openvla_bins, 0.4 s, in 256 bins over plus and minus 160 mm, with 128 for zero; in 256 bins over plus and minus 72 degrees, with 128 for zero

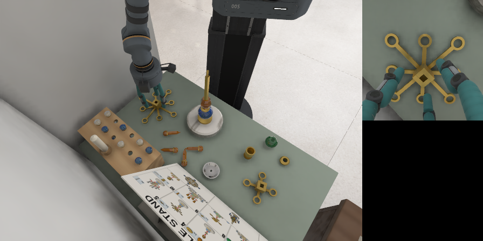R -105 -81 828, 7 50 87, 84 44 -32, 66. Base. Camera 706, -7 -50 -86

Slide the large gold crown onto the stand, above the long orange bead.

128 133 136 128 129 129 131 128 128 128
